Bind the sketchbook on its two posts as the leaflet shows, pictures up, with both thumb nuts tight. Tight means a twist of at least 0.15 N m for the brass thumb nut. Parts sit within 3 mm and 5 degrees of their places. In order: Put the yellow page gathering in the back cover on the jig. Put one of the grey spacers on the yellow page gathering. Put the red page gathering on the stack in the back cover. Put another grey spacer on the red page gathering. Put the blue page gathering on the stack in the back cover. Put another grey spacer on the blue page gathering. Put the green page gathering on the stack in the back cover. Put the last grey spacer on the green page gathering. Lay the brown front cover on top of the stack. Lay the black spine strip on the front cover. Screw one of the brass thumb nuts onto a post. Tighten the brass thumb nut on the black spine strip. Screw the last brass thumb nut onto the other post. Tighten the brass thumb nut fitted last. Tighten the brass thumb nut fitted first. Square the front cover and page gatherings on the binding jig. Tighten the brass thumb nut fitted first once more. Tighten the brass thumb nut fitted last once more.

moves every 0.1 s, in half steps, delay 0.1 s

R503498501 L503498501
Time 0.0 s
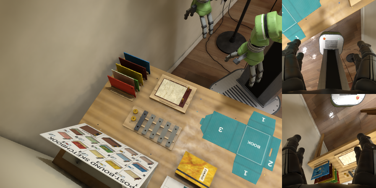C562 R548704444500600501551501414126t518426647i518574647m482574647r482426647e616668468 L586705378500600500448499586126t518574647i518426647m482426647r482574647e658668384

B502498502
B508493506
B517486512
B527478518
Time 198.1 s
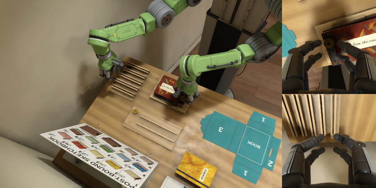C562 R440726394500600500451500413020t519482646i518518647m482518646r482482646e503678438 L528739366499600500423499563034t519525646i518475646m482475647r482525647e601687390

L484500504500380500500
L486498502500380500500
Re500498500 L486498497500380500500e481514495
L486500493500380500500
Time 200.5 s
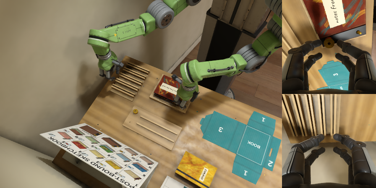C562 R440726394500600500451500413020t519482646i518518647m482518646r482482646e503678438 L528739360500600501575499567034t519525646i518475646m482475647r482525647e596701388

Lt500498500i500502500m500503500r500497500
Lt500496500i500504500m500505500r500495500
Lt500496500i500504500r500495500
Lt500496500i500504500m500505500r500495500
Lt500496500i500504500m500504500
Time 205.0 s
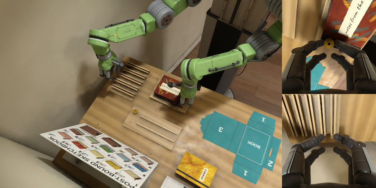C562 R440726394500600500451500413020t519482646i518518647m482518646r482482646e503678438 L529739362500600501516499599021t518518647i518481647m482486646r482514646e601683390

Lt500499500i500501500
Lt500501500i500499500
Lt500502500i500499500m500499500r500501500
Lt500503500i500498500m500497500r500503500
Lt500503500i500498500m500497500r500503500
Lt500505500i500495500m500492500r500508500
Li500496500m500492501r500508501
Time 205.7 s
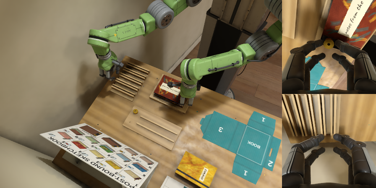C562 R440726394500600500451500413020t519482646i518518647m482518646r482482646e503678438 L529739362500600501516499599027t518521647i518478647m482483646r482516646e601683390

Lr500507501
hold
L503500501500496500500m500498500r500502500
L503500503500476500500
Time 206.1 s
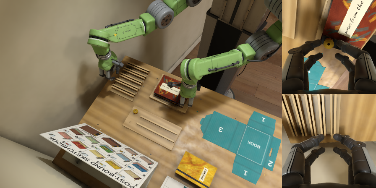C562 R440726394500600500451500413020t519482646i518518647m482518646r482482646e503678438 L529739362500600501516499599034t518525647i518475647m482476647r482524647e601683390

L503500507500450500500
L501500513498418501500
L497498519498394501500
L493498520501382502500
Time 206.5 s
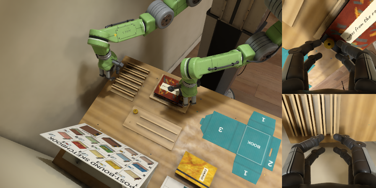C562 R440726394500600500451500413020t519482646i518518647m482518646r482482646e503678438 L529739364500600500474500597034t518525647i518475647m482475647r482525647e601685391

L490498517501378502500
L488498514500378500500
L487498510500378500500
L485498506500378500500
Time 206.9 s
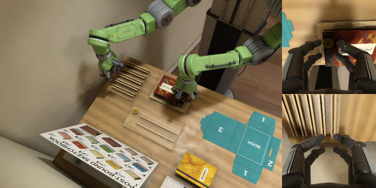C562 R440726394500600500451500413020t519482646i518518647m482518646r482482646e503678438 L527739367499600499410500544034t518525647i518475647m482475647r482525647e600690390

L483498501500378500500
L484498498501380502500
L485500495501380502500
L487500490500378500500
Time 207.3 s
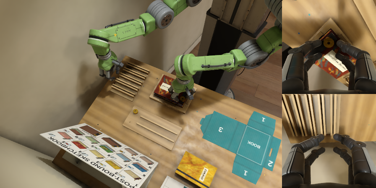C562 R440726394500600500451500413020t519482646i518518647m482518646r482482646e503678438 L524739367499600499408499461034t518525647i518475647m482475647r482525647e596694389

L488498488500378500500
L491498484500378500500
L495500483500380500500
L499500481500380500500e489508494
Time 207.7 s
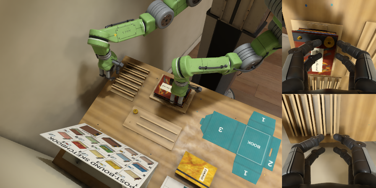C562 R440726394500600500451500413020t519482646i518518647m482518646r482482646e503678438 L521739364500600499470499405034t518525647i518475647m482475647r482525647e592698388

L503498481500380500500e496500495
L508496484500378500500e501496497
L513498484500378500500e504498498
L516498487500378500500e508498499
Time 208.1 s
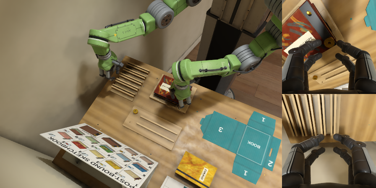C562 R440726394500600500451500413020t519482646i518518647m482518646r482482646e503678438 L522739360501600500552499415034t518525647i518475647m482475647r482525647e590699386

L517500489500380500500
L518500492500380500500e512504504
L518500497500378500500e515500505
Re500500500 L520500500500378500500e518496506
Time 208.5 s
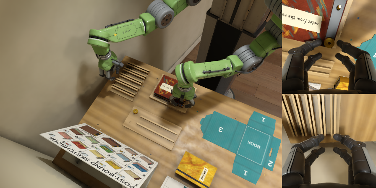C562 R440726394500600500451500413020t519482646i518518647m482518646r482482646e503678438 L525739358501600500599499484034t518525647i518475647m482475647r482525647e592700387

L519500505500380500500
L518500508498380501500
L518500512500382500500
L514500512500402500500
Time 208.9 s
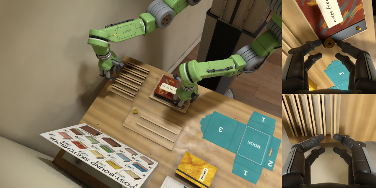C562 R440726394500600500451500413020t519482646i518518647m482518646r482482646e503678438 L528739359500600500577500564034t518525647i518475647m482475647r482525647e595701388

L509500511500428500500
L505502507500460500500
L502500504
hold
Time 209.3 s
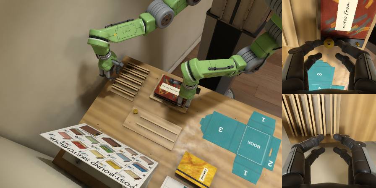C562 R440726394500600500451500413020t519482646i518518647m482518646r482482646e503678438 L529739361500600501542499591034t518525647i518475647m482475647r482525647e596703388

hold
Lt500497500i500504500m500503500r500497500
Lt500495500i500506500m500505500r500495500
Lt500495500i500506500m500505500r500495500
Lt500495500i500505500m500505500r500495500
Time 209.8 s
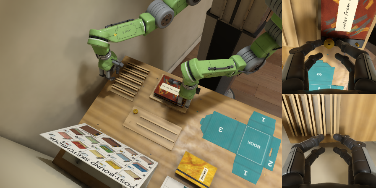C562 R440726394500600500451500413020t519482646i518518647m482518646r482482646e503678438 L529739361500600501543499590028t518522647i518478647m482477647r482522647e596703388

Lt500498499i500504499m500503499r500497499
Lt500492497i500512495m500510496r500490496
L503500501500504500500t500488495i500519492m500516493r500484493
L501498497500522500500t500487495i500519492m500516494r500484494
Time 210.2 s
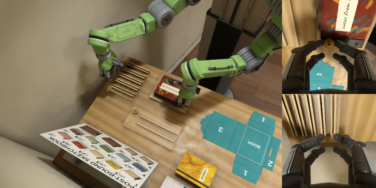C562 R440726394500600500451500413020t519482646i518518647m482518646r482482646e503678438 L529739361500600501543499590021t518519646i518481647m482484645r482516645e596703388

Re499502498 L498498494500546500500t500487495i500519492e497486499
L494498492500576500500t500486495
L492498490500600500500t500488496i500517494m500504499r500496499
L490498491501610502500t500489496i500516494m500503499r500497499
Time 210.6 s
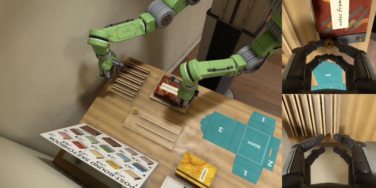C562 R440726394500600500451500413020t519482646i518518647m482518646r482482646e503678438 L528739360501600501568499573019t519517646i518483646m482494642r482506642e596701388

L486498493501612502500t500490497i500514495m500501500r500499500
L483498496498614501500t500492497i500512496m500499500r500501500
L486498502498614501500t500493498i500510497m500497501r500503501
L485498506500614500500t500494498i500507498m500496502r500504502
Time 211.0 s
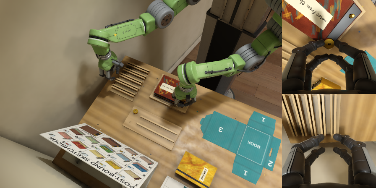C562 R440726394500600500451500413020t519482646i518518647m482518646r482482646e503678438 L526739359501600500600499504019t519518647i518483646m482493642r482507643e594698387

L486498508500614500500t499495498i500506498m500495502r500504502
L487498510501612502500r500504501
L490498513501612502500t499496499i500505499m500497501r500503501
L494498516500614500500t500495498i500506498m500499500r500501500
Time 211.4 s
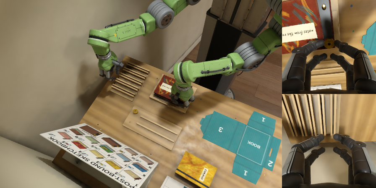C562 R440726394500600500451500413020t519482646i518518647m482518646r482482646e503678438 L523739360501600500572499431020t518518646i518482646m482488644r482511644e592695387

L496498517500614500500t500493498i500509497m500502499r500498499
L499498518500612500500t500494498
L502498516500612500500t500493498i500510497m500503499r500497499
L505498517500614500500
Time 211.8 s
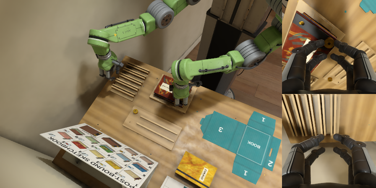C562 R440726394500600500451500413020t519482646i518518647m482518646r482482646e503678438 L521739363501600499501499400019t518517646i518482647m482488644r482511644e592692387

L509498516500614500500
L512498514501614502500t500495499i500508498m500499501r500501501
L514500512501612502500t500496499i500506498m500497501r500503501
L517500510500612500500t500497499i500505499m500496502r500504502
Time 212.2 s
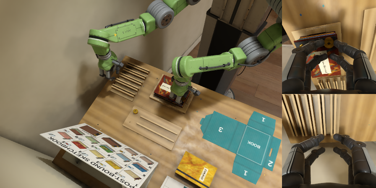C562 R440726394500600500451500413020t519482646i518518647m482518646r482482646e503678438 L522739366500600499429500430019t519517647i518482647m482490644r482510644e595689389

L520502507498614501500t500498499m500496501r500504501
L519502503500614500500i500504499m500496501r500504501
L517502499500614500500t500498499
L518502497500612500500e512494504
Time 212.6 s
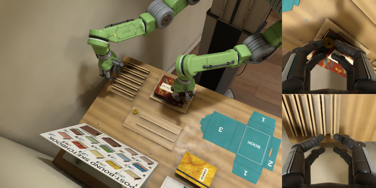C562 R440726394500600500451500413020t519482646i518518647m482518646r482482646e503678438 L525739367499600500400499502020t519517647i518482647m482485645r482514645e599686390

L517500493500614500500t500497499i501507498m500502500r500498500e512504504
L513500490500614500500t500495499i501510497m500505499r500495499
L511500489500614500500t500494498i501511496m500506498r500494498e503502501
L507500486500612500500i501509497m500503499r500497499
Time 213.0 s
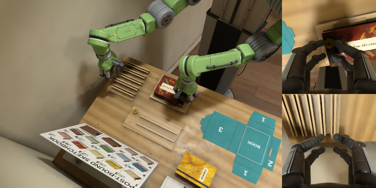C562 R440726394500600500451500413020t519482646i518518647m482518646r482482646e503678438 L528740366499600500432499573019t519517646i518482647m482486645r482513645e601685391

L503500486500610500500t500497499i501508498m500499500r500501500e497502499
Re500492500 L502500488500592500500t500498499i501506498m500497501r500503501
L499500492500568500500t500499499i501505498m500496501r500504501e495498498
L498500496500538500500t500499500i501504499r500504501
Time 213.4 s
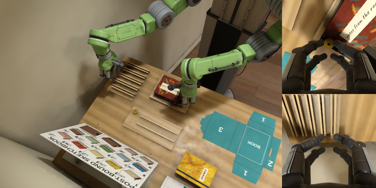C562 R440726394500600500451500413020t519482646i518518647m482518646r482482646e503679438 L530740363499600501499499600019t519517646i518482647m482488645r482512644e601684391

Lt500498500i501505499r500502501
L501498502t500494498i501510497m500504499r500496499
Lt500493498i501512496m500506498r500494498
Lt500496499i501508498m500503499r500496499
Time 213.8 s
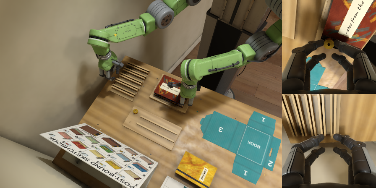C562 R440726394500600500451500413020t519482646i518518647m482518646r482482646e503678438 L529740362500600501516499599019t519517647i518482647m482486645r482514645e601684390

Lt500499500i500502500m500498501r500502501
Lt500501500i500499500m500495501r500505501
Lt500502500i500498500m500495501r500506501
Lt500503500i500498500m500495501r500505501
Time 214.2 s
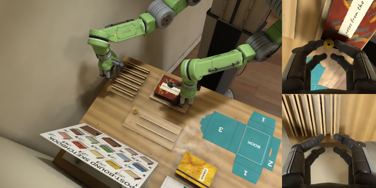C562 R440726394500600500451500413020t519482646i518518647m482518646r482482646e503678438 L529740362500600501516499599021t519517647i518481647m482487645r482512645e601684390

Lt500503500i500498500r500504501
Lt500506500i500494500m500493501r500507501
Lm500493501r500507501
Li500494500
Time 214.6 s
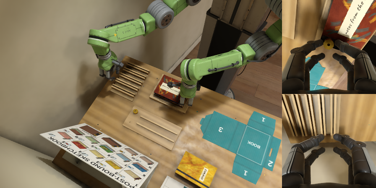C562 R440726394500600500451500413020t519482646i518518647m482518646r482482646e503678438 L529740363500600501516499599028t519522647i518478647m482482646r482518646e601684390

Li500498499m500496500r500504500
L503498501500496500500i500501499m500498500
L502500504500476500500
L503500507500450500500i500501500
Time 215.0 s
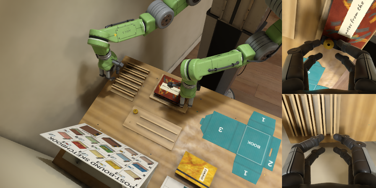C562 R440726394500600500451500413020t519482646i518518647m482518646r482482646e503678438 L529740363500600501515499599035t519525647i518474646m482476646r482524646e601684390

L501500513500418500500
L498498516500394500500
L494498518500382500500
L492498516500378500500
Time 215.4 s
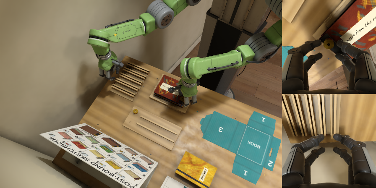C562 R440726394500600500451500413020t519482646i518518647m482518646r482482646e503678438 L529740364500600501464499593034t519525647i518475646m482476646r482525646e601687390

L488500514500378500500
L485500511500378500500
L483498505500380500500
L483498501500378500500
